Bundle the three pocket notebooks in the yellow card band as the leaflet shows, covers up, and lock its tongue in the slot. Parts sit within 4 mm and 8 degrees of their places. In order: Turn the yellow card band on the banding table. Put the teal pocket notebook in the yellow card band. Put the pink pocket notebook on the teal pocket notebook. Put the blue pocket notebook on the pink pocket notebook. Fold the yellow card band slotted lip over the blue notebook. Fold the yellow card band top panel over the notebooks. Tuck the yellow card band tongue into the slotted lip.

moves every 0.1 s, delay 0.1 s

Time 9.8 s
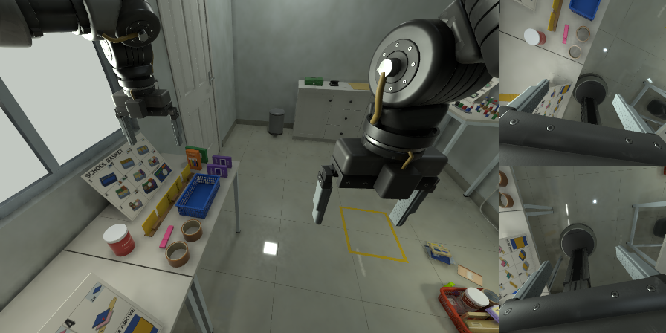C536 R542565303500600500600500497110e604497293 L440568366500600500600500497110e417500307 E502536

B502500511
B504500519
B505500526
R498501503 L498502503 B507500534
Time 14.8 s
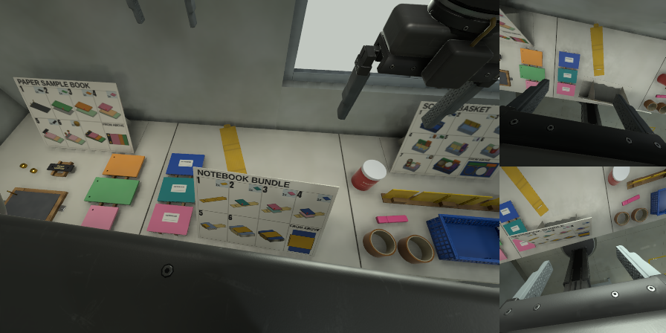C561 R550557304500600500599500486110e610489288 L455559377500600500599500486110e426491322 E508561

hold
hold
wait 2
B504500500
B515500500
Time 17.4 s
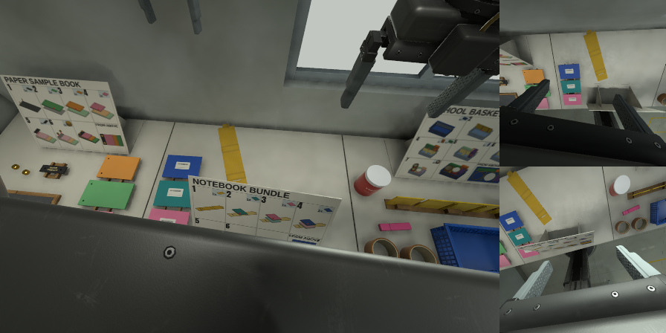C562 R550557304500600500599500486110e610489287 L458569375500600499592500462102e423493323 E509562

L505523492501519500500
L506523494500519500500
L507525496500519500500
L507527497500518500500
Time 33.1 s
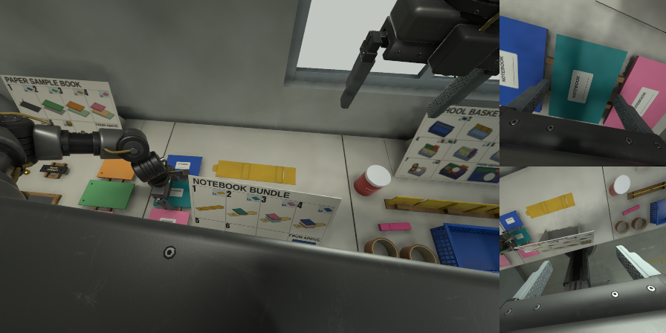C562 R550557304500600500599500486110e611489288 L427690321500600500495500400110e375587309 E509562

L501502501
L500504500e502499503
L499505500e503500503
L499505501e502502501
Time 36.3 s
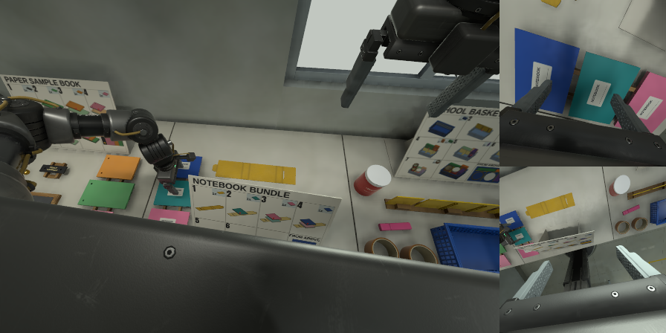C562 R550556304500600500599500486110e611489288 L432683333500600499500499400099e381583316 E509562

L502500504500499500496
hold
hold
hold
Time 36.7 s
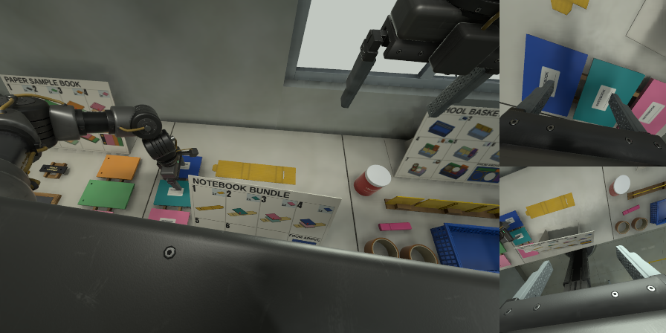C562 R550556304500600500599500486110e611489288 L433683336500600499502499400094e383584318 E509562

L498502494500501500515
L495504487500502500500
L494505484500503500500
L494504484501503500500
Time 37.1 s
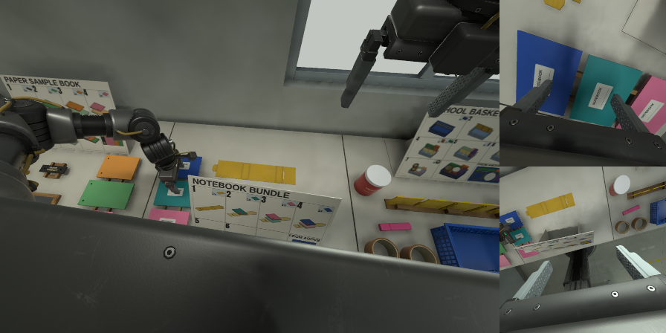C562 R550556304500600500599500486110e610489288 L432684332500600499500499400108e382584316 E509562

L493504484501503500500
L493504485500503500500
L495505488
L496506489500501500500
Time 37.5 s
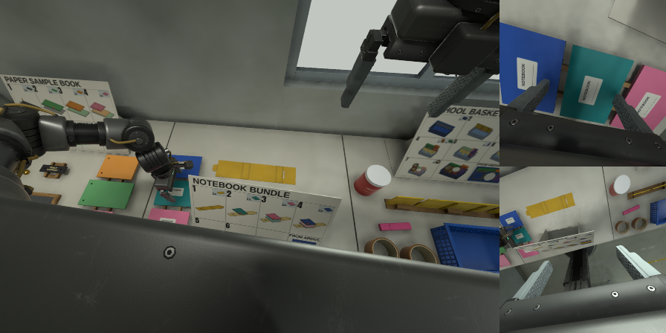C562 R550556304500600500599500486110e611489288 L429686326500600500496500400109e379585313 E509562

L497507489500501500500
L497506490
L498505493
L499504497
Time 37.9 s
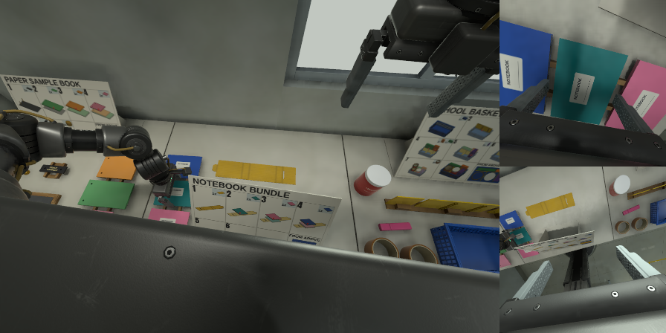C562 R550556304500600500599500486110e611489288 L428689322500600500495500400109e377587311 E509562

L500503500
L500503500
hold
hold
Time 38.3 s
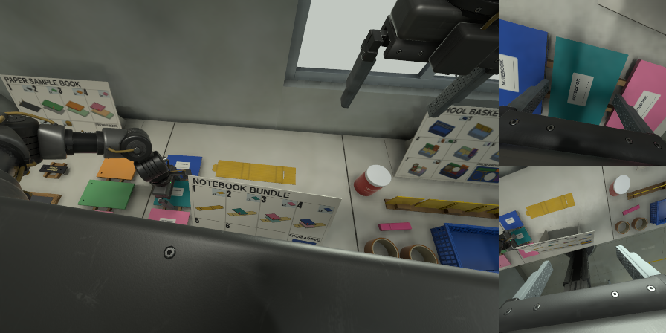C562 R550556304500600500599500486110e610489288 L428690321500600500495500400109e377588310 E509562

hold
L500500500500501500500
L500501500
L500502500
L500503500
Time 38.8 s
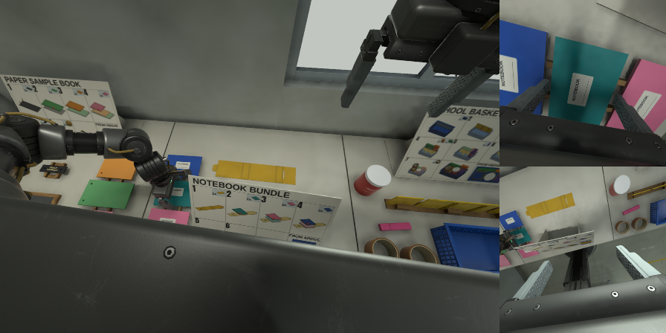C562 R550556304500600500599500486110e611489288 L428691321500600500494500400109e377588310 E509562

L500504500
L500505499
L500504499
L500504500
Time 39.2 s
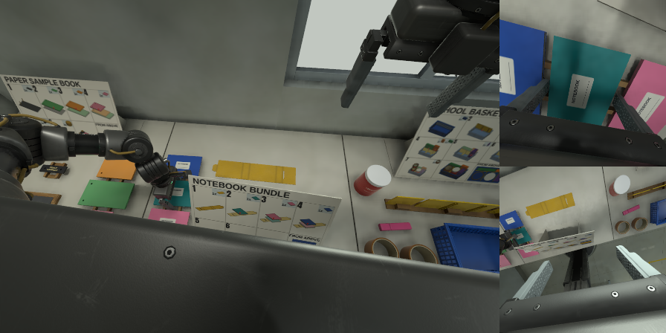C562 R550556304500600500599500486110e611489288 L428692321500600500494500400109e377589310 E509562

hold
hold
hold
L500500500500500500492
hold
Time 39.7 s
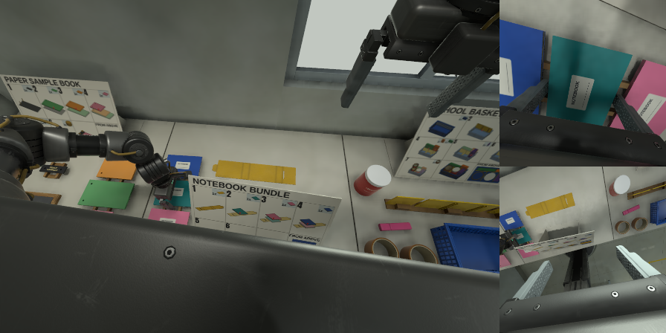C562 R550556304500600500599500486110e611489288 L428693321500600500494500400109e377589310 E509562

L500500500500500500492
L500500500500500500492
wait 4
L500498500
L500496500
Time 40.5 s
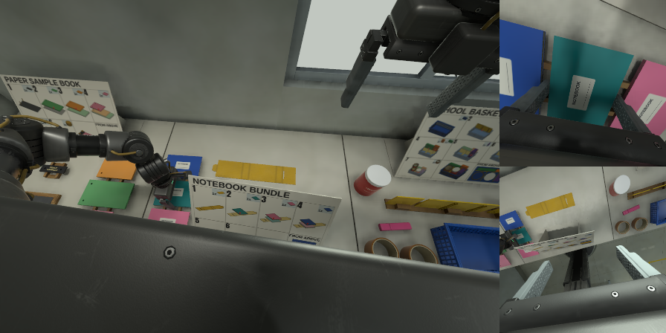C562 R550556304500600500599500486110e611489288 L428693321500600500494500400104e377589310 E509562

L500494500
L500493499
L500492499
L500491500
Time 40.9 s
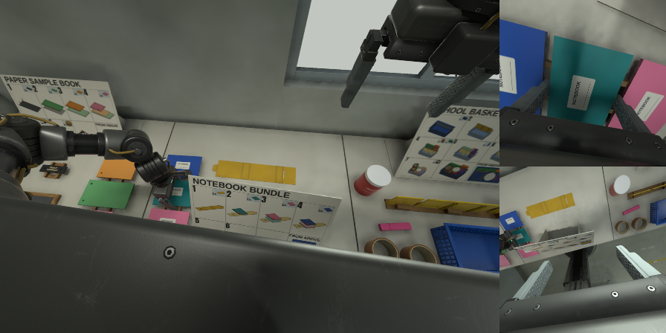C562 R550556304500600500599500486110e611489288 L428691321500600500494500400104e377588310 E509562

L500493500
L500497500
hold
hold
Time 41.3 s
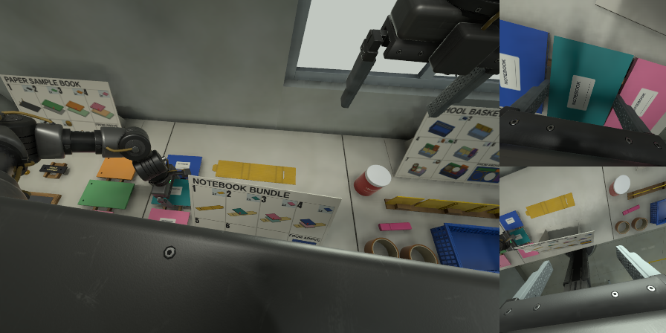C562 R550556304500600500599500486110e611489288 L427689321500600500494500400104e376587310 E509562

L502496507500499500500
L505492514500498500500
L509492521500496500500
L511496524500496500500e514496515
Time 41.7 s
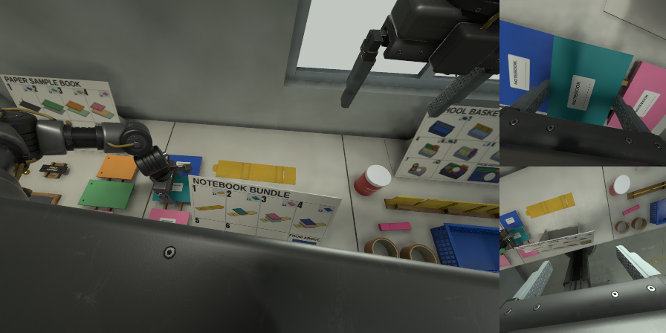C562 R550556304500600500599500486110e611489288 L429687325500600500496500400104e377586311 E509562

L512497527500495500500
L511497528500495500500
L511497528500495500500
L513498527500495500500
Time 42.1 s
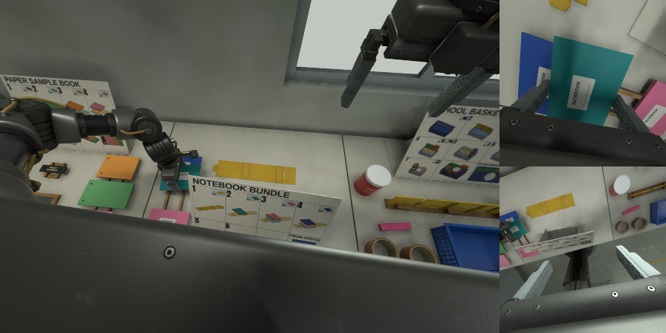C562 R550556304500600500599500486110e610489288 L433686336500600500503500400104e383585317 E509562

L519498522501491500500
L525499517501487500500
L528500513500485500500
L530500513500484500500
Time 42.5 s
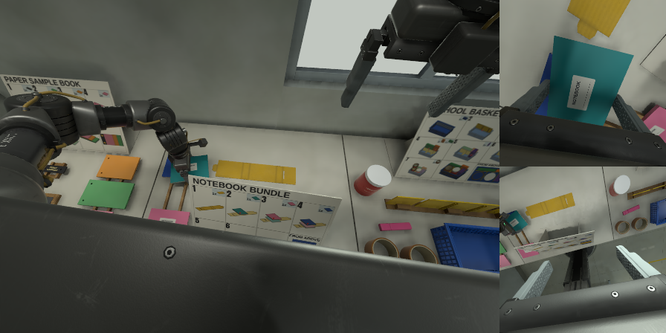C562 R550556304500600500599500486110e611489288 L442685345500600500518500402104e392586322 E509562

L528500513500484500500
L527500513500484500500
L530500508500484500500
L534501501501484500500
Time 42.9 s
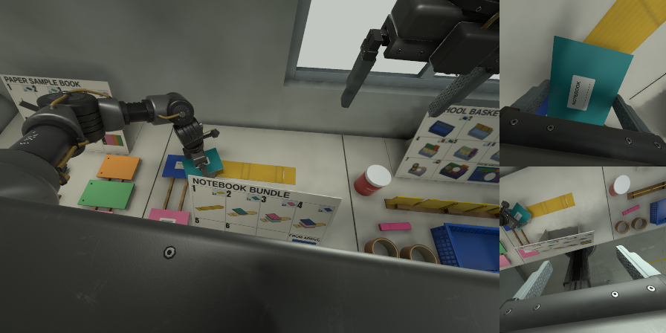C562 R550556304500600500599500486110e610489288 L454685351500600500541500409104e403589327 E509562

L536501498501484500500
L534500498500484500500e530505506
L536500498500484500500
L536501498500484500500
